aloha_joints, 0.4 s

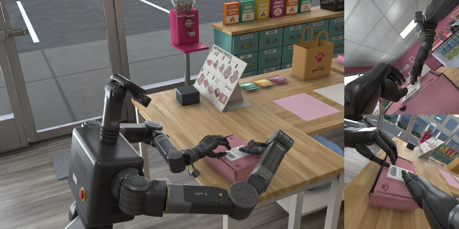R joints 93 27 -61 61 105 -81 -40, 631 -106 825, -17 14 -97, 29 95 9, 30, tips 55 104 74, 26 144 97, 4 153 103, -17 145 97, -40 123 85. L joints 82 19 -88 119 -29 -95 78, 568 -10 875, 86 2 -50, -50 11 -86, 13, tips 16 -33 124, 21 -60 125, 4 -60 125, -12 -61 122, -27 -63 109. Torso joints 128. Base. Camera -228 -1136 1738, 40 80 -45, 88 -47 -5
[1.426, 0.340, -1.544, 2.086, -0.508, -1.663, 1.365, 0.13, 0.016, -0.033, 0.124, 0.021, -0.060, 0.125, 0.004, -0.060, 0.125, -0.012, -0.061, 0.122, -0.027, -0.063, 0.109, 1.616, 0.479, -1.065, 1.064, 1.835, -1.405, -0.693, 0.31, 0.055, 0.104, 0.074, 0.026, 0.144, 0.097, 0.004, 0.153, 0.103, -0.017, 0.145, 0.097, -0.040, 0.123, 0.085, 0.128, 0.000, 0.000, 0.000]

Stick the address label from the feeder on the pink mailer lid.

[1.425, 0.327, -1.557, 2.161, -0.520, -1.746, 1.330, 0.13, 0.016, -0.033, 0.124, 0.021, -0.061, 0.125, 0.004, -0.060, 0.125, -0.012, -0.061, 0.122, -0.027, -0.063, 0.109, 1.619, 0.477, -1.067, 1.063, 1.833, -1.408, -0.691, 0.30, 0.055, 0.104, 0.074, 0.026, 0.144, 0.097, 0.004, 0.151, 0.105, -0.017, 0.145, 0.097, -0.041, 0.125, 0.084, 0.128, 0.000, 0.000, 0.000]
